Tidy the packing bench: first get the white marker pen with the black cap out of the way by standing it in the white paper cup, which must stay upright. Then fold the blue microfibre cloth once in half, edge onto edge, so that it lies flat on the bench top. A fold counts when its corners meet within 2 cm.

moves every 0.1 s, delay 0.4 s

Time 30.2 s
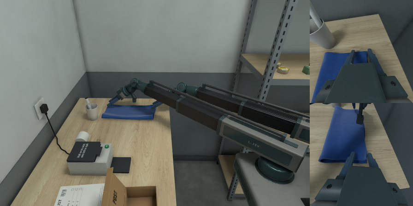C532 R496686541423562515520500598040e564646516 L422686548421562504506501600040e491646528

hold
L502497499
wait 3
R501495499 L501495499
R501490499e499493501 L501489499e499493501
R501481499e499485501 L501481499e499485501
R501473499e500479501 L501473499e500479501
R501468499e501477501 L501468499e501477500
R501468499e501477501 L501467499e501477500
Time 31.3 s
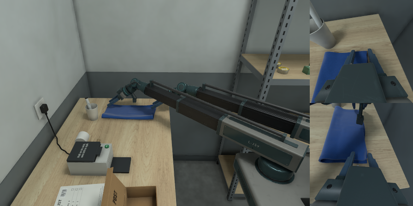C532 R496686541423562515520500598040e564646516 L423686548421562504506501600040e491646527

R501469499e501477501 L501469499e500477500
R501471499e500477501 L501471499e499477501
R501476499e497477502 L501475499e497477501
R501484499e496483502 L501483499e496483501
R500492499
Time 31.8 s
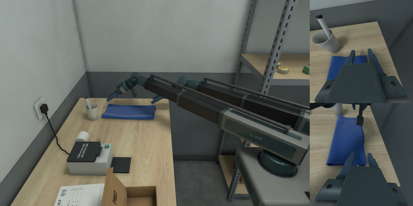C532 R496674541422561515520501598040e565636515 L423674548420560504506501600040e492636527

hold
hold
hold
hold
hold
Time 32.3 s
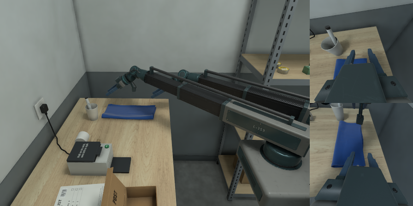C532 R496666541423562515520500598040e564626516 L423665548421561504506500600040e491626527

hold
hold
hold
hold
hold
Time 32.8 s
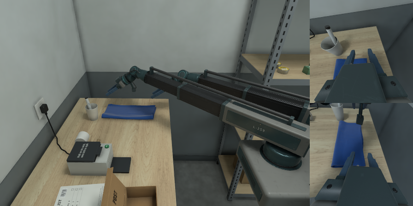C532 R496666541423562515520500598040e564626516 L423666548421561504506501600040e491626527

hold
hold
hold
hold
hold
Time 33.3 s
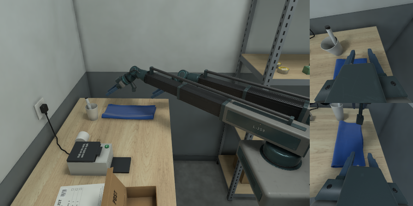C532 R496666541423562515520500598040e564626516 L423666548421561504506501600040e491626527

done
